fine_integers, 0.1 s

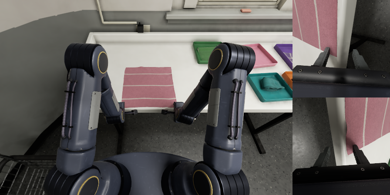R 457 -179 -6, 59 0 -81, 81 0 59, 58. L 457 146 -6, 59 0 -80, -80 0 -59, 58. Base. Head 0 56. Camera 44 0 748, 56 0 -83, 0 -100 0
45740,-17925,-630,18538,18598,6032,5826,45686,14606,-639,-18536,18550,-6060,5815,0,0,0,12,9792

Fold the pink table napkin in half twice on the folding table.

44762,-17999,-791,18589,18654,5951,5771,44657,14589,-798,-18581,18603,-5994,5769,-22,-4,-1,-3,9785
